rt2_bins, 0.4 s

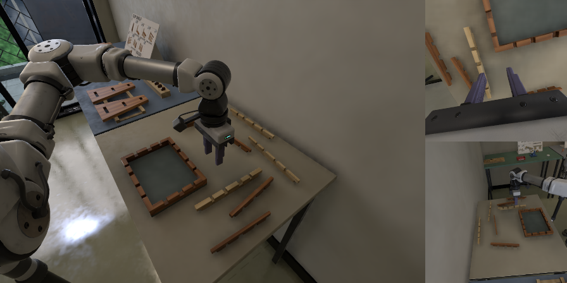R 642 36 126, 0 0 -100, 6 100 0, 42. Base. Camera 391 -282 542, 46 59 -67, 78 -62 -1

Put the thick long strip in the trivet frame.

0 142 89 98 128 127 126 159 128 128 128
